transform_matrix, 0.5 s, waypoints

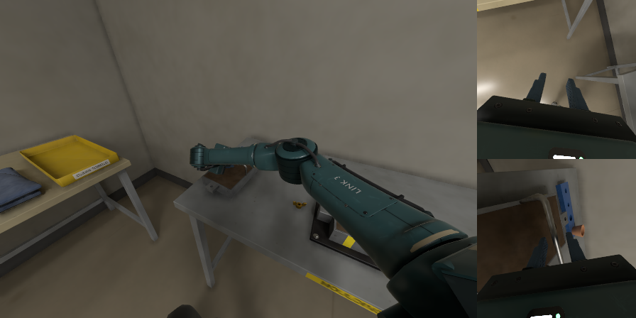R 678 -165 90, 54 -65 -53, 34 -41 85, 37. L 402 423 244, 42 12 -90, 29 -96 1, 41. Base. Camera 115 -25 477, 80 -24 -55, -28 -96 0
right matrix: 0.770 0.341 0.539 0.678 0.638 -0.410 -0.652 -0.165 -0.002 0.846 -0.533 0.090; gripper: 0.037
left matrix: 0.858 0.291 0.423 0.402 0.265 -0.957 0.122 0.423 0.440 0.007 -0.898 0.244; gripper: 0.041
base: 0.000 0.000 0.000

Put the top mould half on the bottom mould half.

right matrix: 0.769 0.337 0.544 0.686 0.639 -0.408 -0.652 -0.174 0.002 0.849 -0.529 0.082
